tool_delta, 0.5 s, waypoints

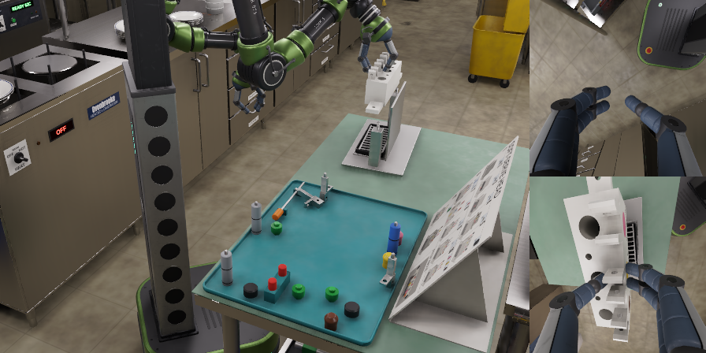R 330 618 1634, 15 98 -10, -90 17 39, 18, tips 0 -18 145, 12 17 146, -12 17 146. L -47 862 1908, 18 98 7, -93 19 -33, 20, tips 0 19 145, 12 -18 147, -12 -18 147. Base. Camera 1772, 0 51 86, 100 0 0

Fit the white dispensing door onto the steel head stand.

R482496534501499497485t500522490i500482493m500483493 L500501500500500500501t500500500i500500500m500500500 B500500500
